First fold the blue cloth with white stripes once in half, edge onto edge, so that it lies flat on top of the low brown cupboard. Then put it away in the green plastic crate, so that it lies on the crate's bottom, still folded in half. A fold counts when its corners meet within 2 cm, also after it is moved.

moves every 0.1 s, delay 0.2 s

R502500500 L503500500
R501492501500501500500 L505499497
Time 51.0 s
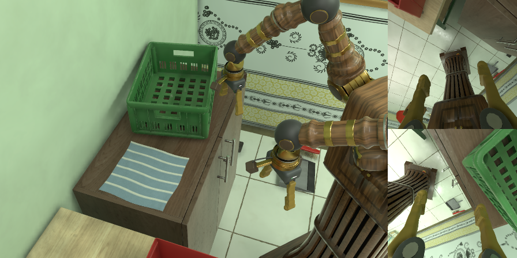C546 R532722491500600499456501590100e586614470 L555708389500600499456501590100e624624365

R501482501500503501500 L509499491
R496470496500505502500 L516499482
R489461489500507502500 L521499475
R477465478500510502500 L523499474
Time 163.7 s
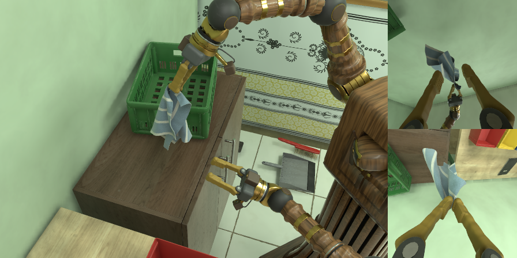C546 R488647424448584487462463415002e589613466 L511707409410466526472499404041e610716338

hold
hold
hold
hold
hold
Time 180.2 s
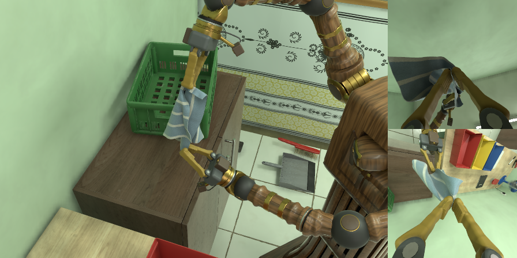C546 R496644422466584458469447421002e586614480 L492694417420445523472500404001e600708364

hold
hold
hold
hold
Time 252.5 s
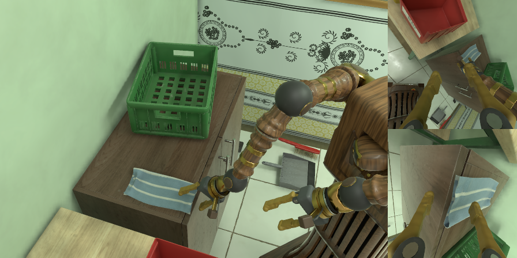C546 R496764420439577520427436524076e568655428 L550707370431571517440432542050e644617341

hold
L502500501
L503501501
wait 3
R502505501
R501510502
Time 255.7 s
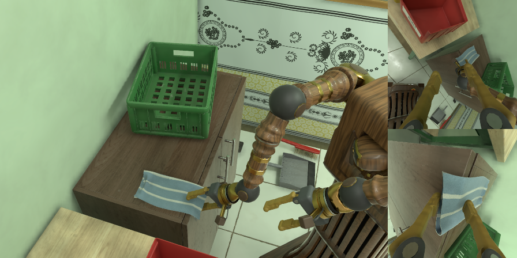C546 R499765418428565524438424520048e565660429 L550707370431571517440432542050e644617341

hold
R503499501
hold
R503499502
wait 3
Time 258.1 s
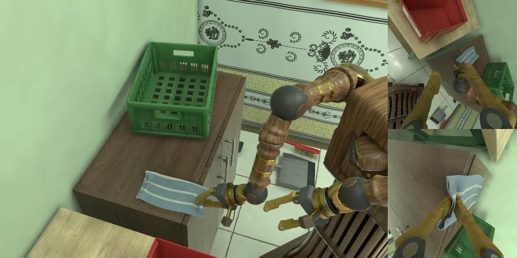C546 R502763417423559524444419518002e566659428 L550707370431571517440432542050e644617341

hold
R501490502
R499480502
R497472503500501500500
R494468504500503500500
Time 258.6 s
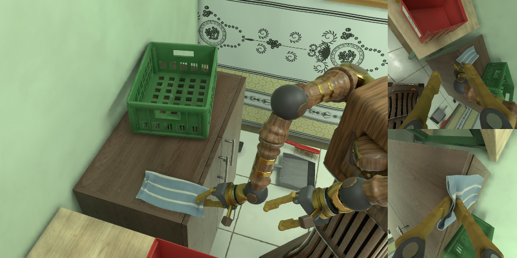C546 R502760418423559524444419518002e567657429 L550707370431571517440432542050e644617341

R489461505499505500500
R484453507499508500500e495484519
R481446508498510499500e493483523
R479442509498511499500e492486524
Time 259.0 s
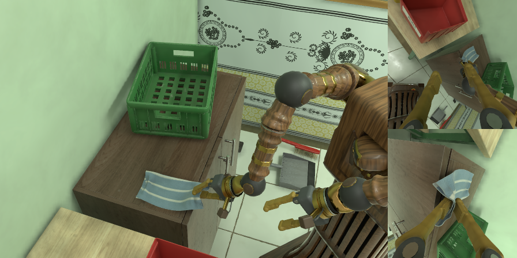C546 R499750419424559527444419520002e568650431 L550707370431571517440432542050e644617341

R478440509498511499500e492489522
R478440508499511499500e491495520
R478439509499512499500
R478440511498512499500
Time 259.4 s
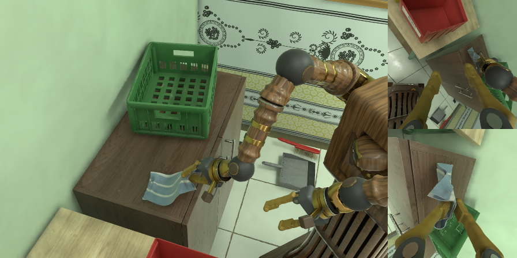C546 R490727422430561537447421530002e569638442 L550707370431570517440432542050e644617341

R480440515498512499500
R484441520498511499500
R488441526499511500500e489505513
R491443532499511500500
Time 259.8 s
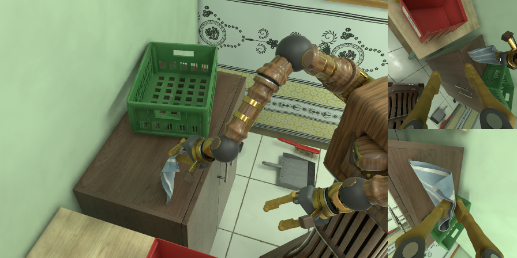C546 R482706426437564545450423540002e569633449 L550707370431571517440432542050e644617341

R495446538499511499500
R498449543499511499500
R501451546499511499500
R503452547499511500500
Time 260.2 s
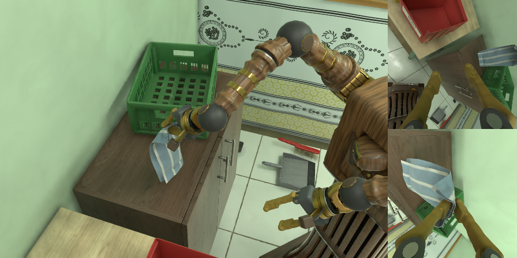C546 R479687438444565552455424547002e571628458 L550707370431571517440432542050e644617341

R503453548499511500500
R504456550499510499500
R504460553499510499500e488508515
R504466557499510499500
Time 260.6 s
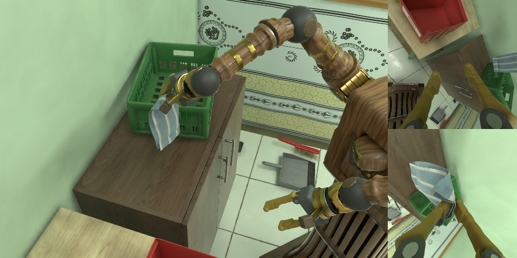C546 R479670455452566557461425554002e574623467 L550707370431570517440432542050e644617341

R503474561499511500500
R503480564499511500500
R504488565499511500500
R504493566499511500500
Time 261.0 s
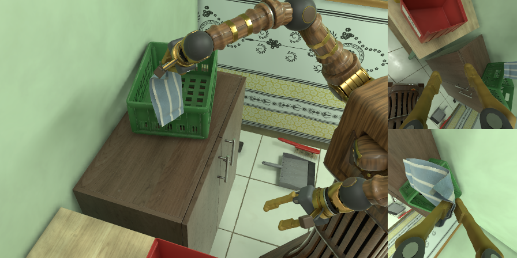C546 R480661473459568561466427559002e574622475 L550707370431570517440432542050e643617340

R504497566499510501500e482517518
R504498566499510501500
R505500567499510500500
R505499567500510500500
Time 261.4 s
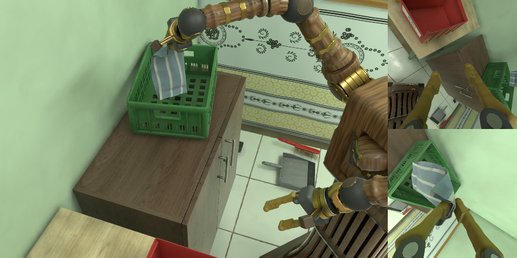C546 R480659499468569565475428565002e575622488 L550707370431571517440432542050e644617340

R505500566500510500500
R505499566500510500500
R505500566499510500500
R506500564499509500500
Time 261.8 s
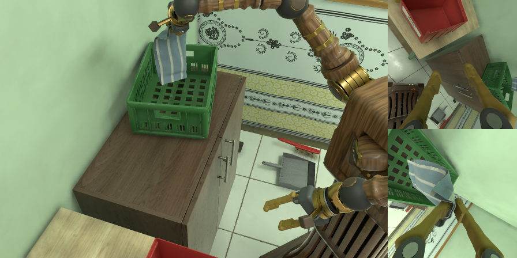C546 R481659522476570567483429568002e573626497 L550707370431570517440432542050e644617341

R506500557500508501500
R507500547500507501500
R507499530
hold
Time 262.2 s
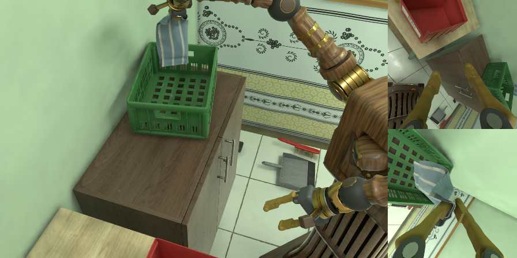C546 R482659541483571568489430570002e571630502 L550707370431570517440432542050e644617341

hold
hold
hold
hold
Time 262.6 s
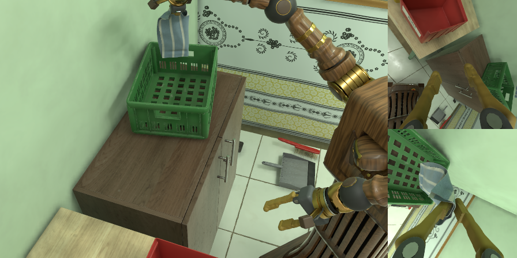C546 R482659546484571569491430571002e569633504 L550707370431571517440432542050e644617341

hold
R505500499
hold
hold
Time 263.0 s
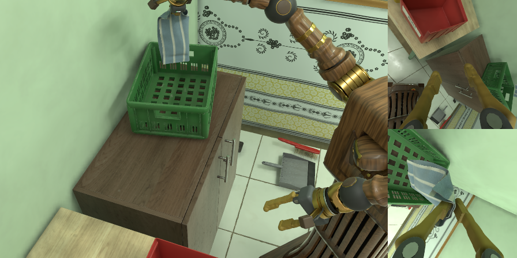C546 R482659546484571569491430571002e569633504 L550707370431571517440432542050e644617341

hold
R506500500
hold
hold
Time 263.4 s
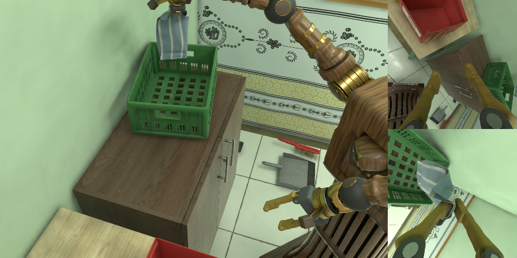C546 R482659546484571569491430571002e569633503 L550707370431571517440432542050e644617341

hold
hold
hold
hold
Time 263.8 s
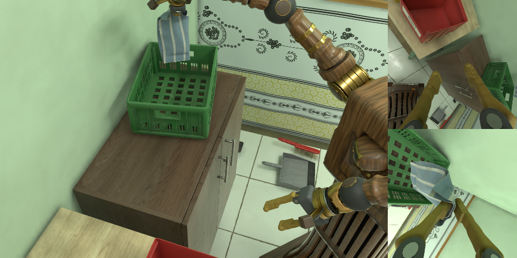C546 R482659546484571569491430571002e569633503 L550707370431571517440432542050e644617341

hold
hold
hold
hold
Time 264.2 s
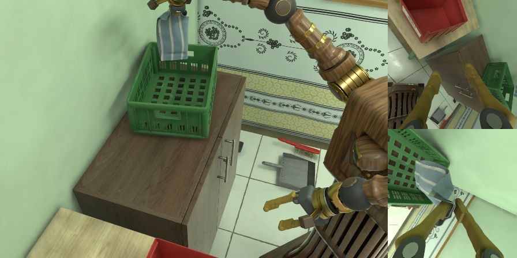C546 R482659546484571569491430571002e569633503 L550707370431571517440432542050e644617341

hold
hold
hold
hold
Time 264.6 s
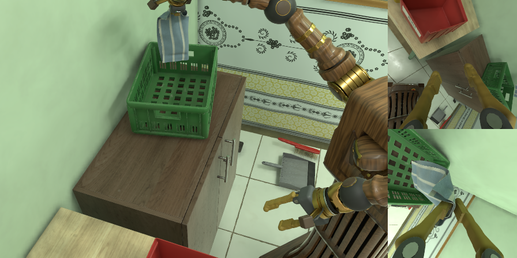C546 R482659546484571569491430571002e569633503 L550707370431571517440432542050e644617341

hold
hold
hold
hold
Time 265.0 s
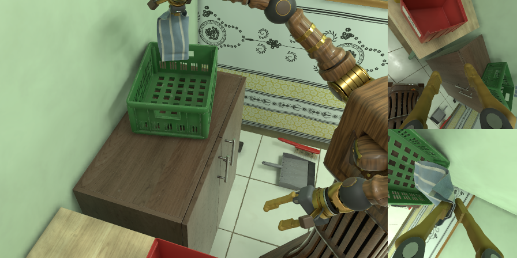C546 R482659546484571569491430571002e569633503 L550707370431571517440432542050e644617341

hold
hold
hold
hold
hold
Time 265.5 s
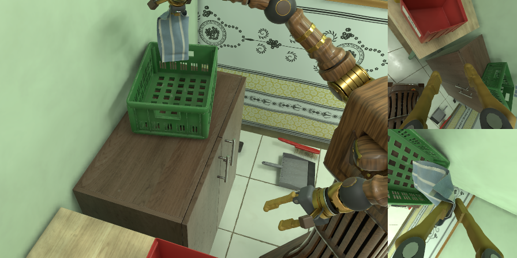C546 R482659546484571569491430571002e569633503 L550707370431571517440432542050e644617341

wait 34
R505510508
R504520516500501500500e481523499
R503531525
R503537531
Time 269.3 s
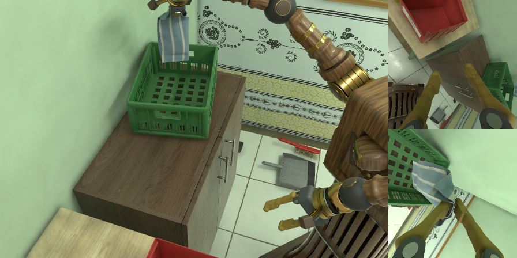C546 R482660547484571569491430571002e569633504 L550707370431570517440432542050e644617341

R504540533500500499500
R504540533
R503540532
R503540530500501500500
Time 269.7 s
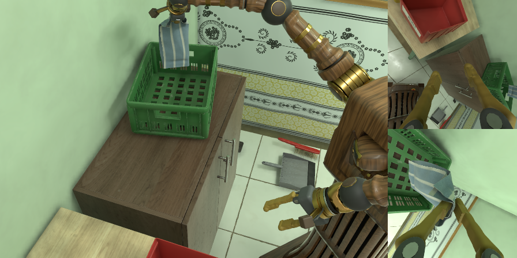C546 R481675559486572568491430571002e567640512 L550707370431570517440432542050e644617341

R504538524
R505536518499501499500
R506534512499501499500
R506533507499501499500
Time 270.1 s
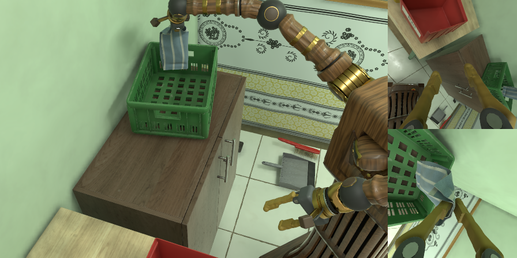C546 R480690568487572568491431572002e565647516 L550707370431571517440432542050e644617341

R506532498498502498500
R507529487496502498500
R507525477493503498500
R507521471492503498500
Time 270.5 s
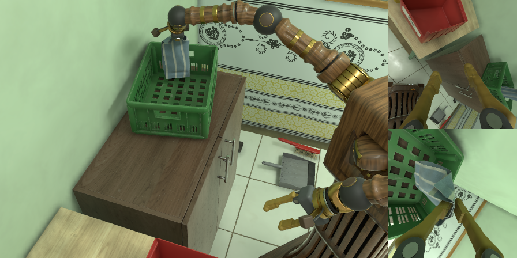C546 R480702569490574566491433574002e563652516 L550707370431571517440432542050e644617341

R507519468492503498500e484517485
R507519468492502498500e485515485
R508520469492502498500
R508520470492502498500
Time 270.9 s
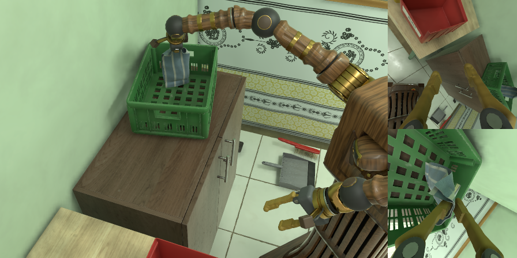C546 R480710558494580559492440580002e562653515 L550707370431571517440432542050e644617341

R507521469492502498500
R506522470492502498500
R506523471492501499500
R506523473492501499500
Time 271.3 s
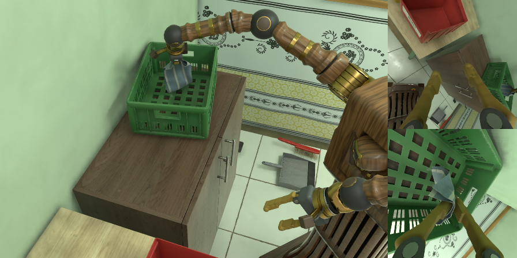C546 R481718547497586552492448585002e560653513 L550707370431571517440432542050e644617341

R507523473493501499500
R506523473493501499500
R506524473493501499500
R506524473492501499500
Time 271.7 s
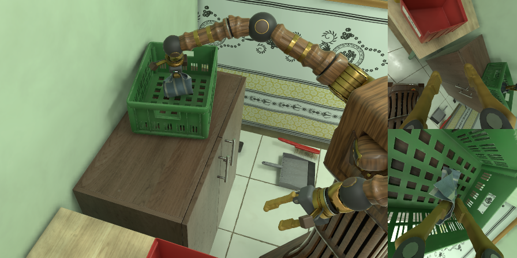C546 R481726538499589545493455589002e559655512 L550707370431571517440432542050e644617341

R506524474492501499500
R505524474492500499500
R505523476492500499500
R505520479493501500500
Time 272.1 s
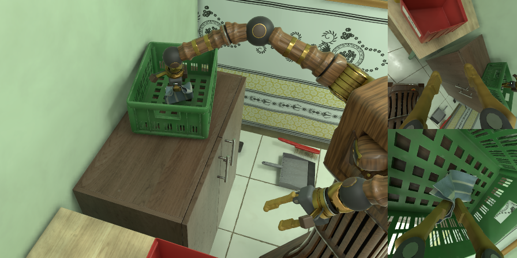C546 R482736527501594535493465593002e557658510 L550707370431571517440432542050e644617341

R505512486495501500500
hold
hold
hold
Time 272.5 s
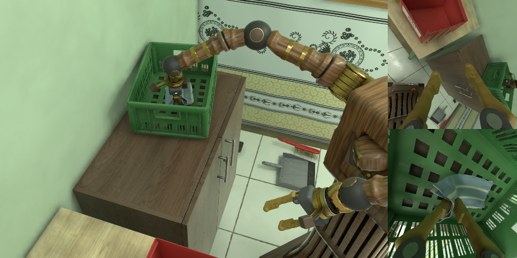C546 R482742521502596529493471596002e555660510 L550707370431571517440432542050e644617341

hold
hold
hold
R504497502
hold
R504497502
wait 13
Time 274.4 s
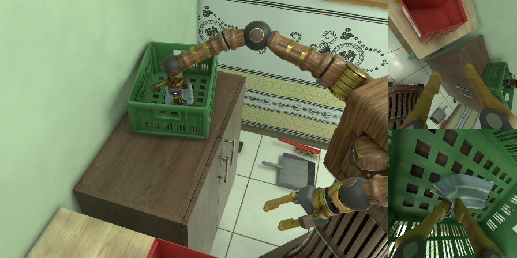C546 R482742521502596528493472596002e555660510 L550707370431571517440432542050e644617341

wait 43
R504499497499501500500e491517488
R504501492497501500500e490518488
R504504488494502500500
R504507486493503500500
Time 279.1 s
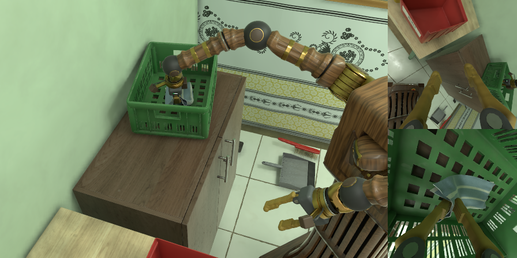C546 R482742520502596527494473596002e555661510 L550707370431571517440432542050e644617341

R504509485492504500500
R504511487492503500500
R504512490492503500500
R504512495494502501500
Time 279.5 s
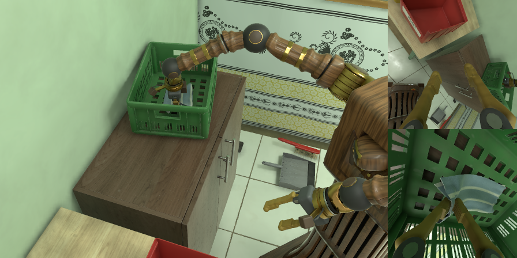C546 R482746515503598518497482598002e555664510 L550707370431571517440432542050e644617341

R505512497496502501500
R505511500
R505509501
R504506502
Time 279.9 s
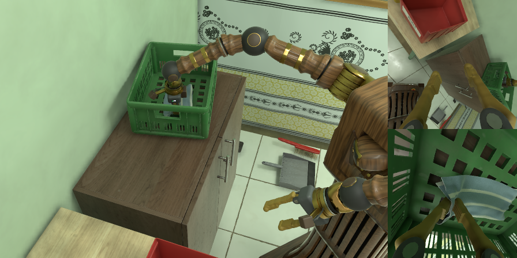C546 R482751513503599512499488599002e554667511 L550707370431571517440432542050e644617341

hold
R504499501
hold
R505498501501500500500
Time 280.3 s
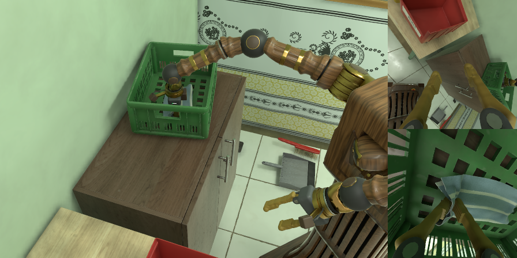C546 R482753513503599512499488599002e554668511 L550707370431571517440432542050e644617341

hold
hold
hold
hold
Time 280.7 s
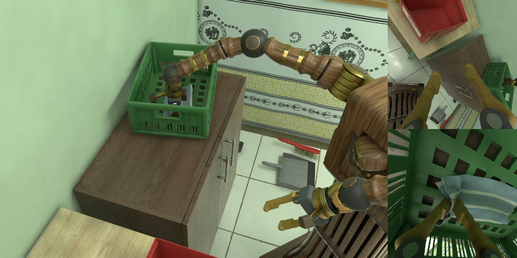C546 R482754513503599512499488599002e554668510 L550707370431571517440432542050e644617341

hold
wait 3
R504497501500500500517
hold
hold
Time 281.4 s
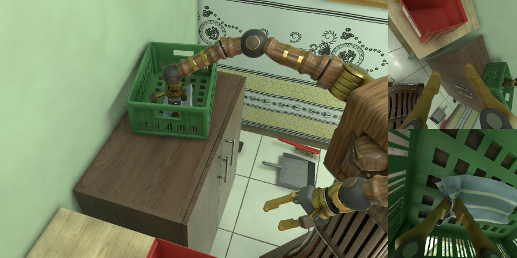C546 R482754513503599512499488599002e553668510 L550707370431571517440432542050e644617341

hold
R504497502501500500518
hold
R505496501
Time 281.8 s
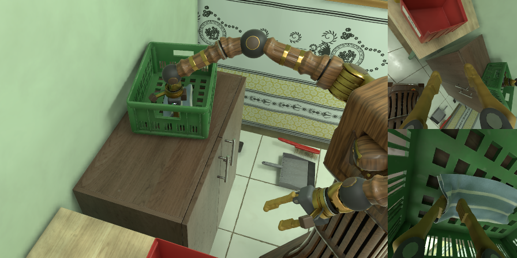C546 R482754513503599512499488599022e553669510 L550707370431571517440432542050e644617341

R505496501
R505496501500501501519
hold
hold
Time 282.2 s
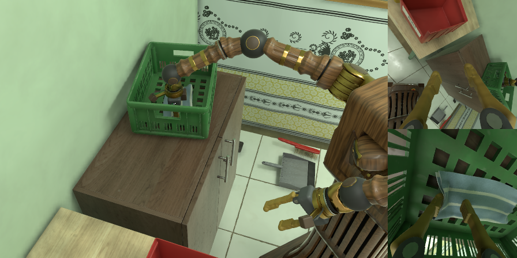C546 R482753513503599512499488599040e553668510 L550707370431571517440432542050e644617341

hold
hold
R504491502
R504482502
R505473502
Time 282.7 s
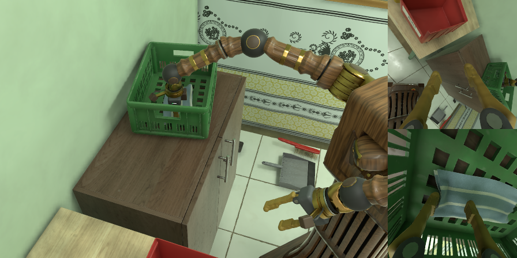C546 R482753513503599512500488599056e554668511 L550707370431571517440432542050e644617341

R506467503500500500505
R507461506
R508455510501500500510
R510448513501500501500
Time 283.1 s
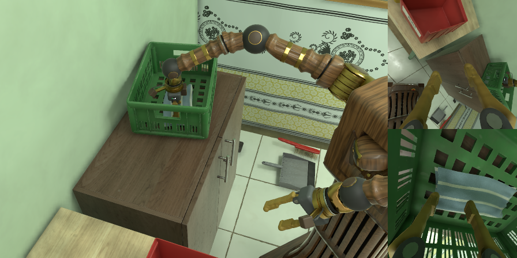C546 R482744513503599512499488599059e556662512 L550707370431571517440432542050e644617341

R512441516501500501505
R513436518501500501500e505486497
R513434519501500501506e503487495
R514434519e501488491
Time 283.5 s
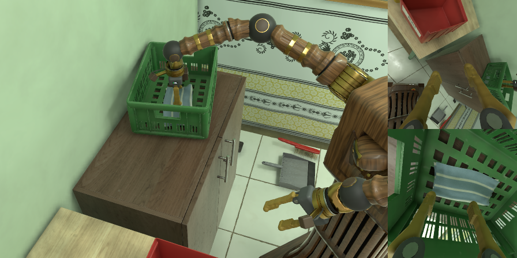C546 R484726517501599512499488599071e562654517 L550707370431571517440432542050e644617341

R514435519501500501503e498487487
R513440517e494490482
R512448514e490494479
R510464510
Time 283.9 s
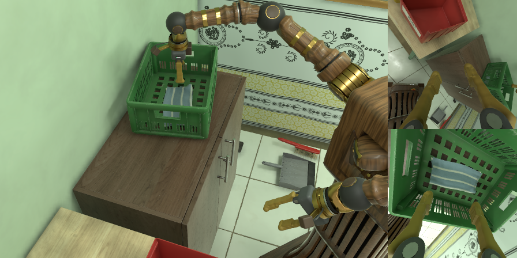C546 R487706523500599512499488599080e566648519 L550707370431571517440432542050e644617341

R508480505 L501500501
hold
hold
hold
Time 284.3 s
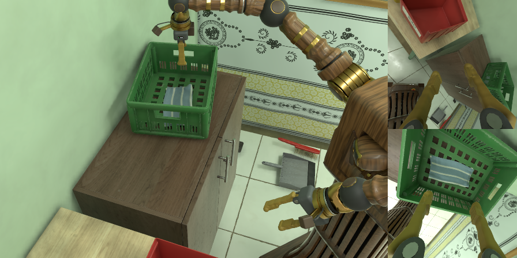C546 R489692527500599513499487599080e568645518 L550707370431571517440432542050e643617341

hold
hold
R506500501
hold
R506500501
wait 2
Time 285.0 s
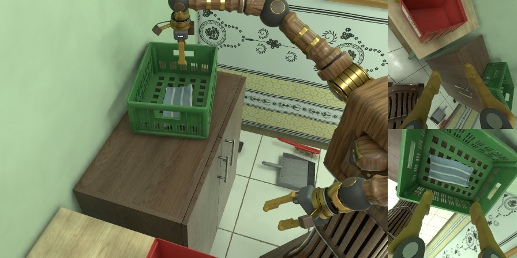C546 R489692527500599513499487599080e568644518 L550707370431571517440432542050e643617341

hold
hold
hold
hold
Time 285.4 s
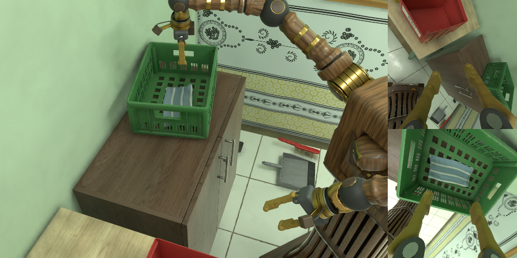C546 R489692527500599513499487599080e568644518 L550707370431571517440432542050e643617341

hold
hold
hold
hold
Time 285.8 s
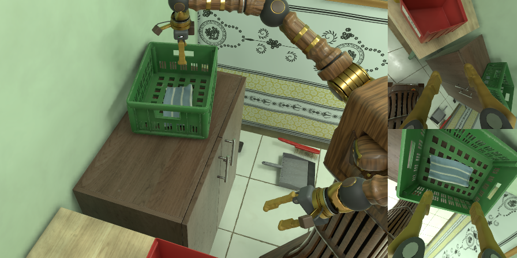C546 R489692527500599513499487599080e568644518 L550707370431571517440432542050e643617341

done
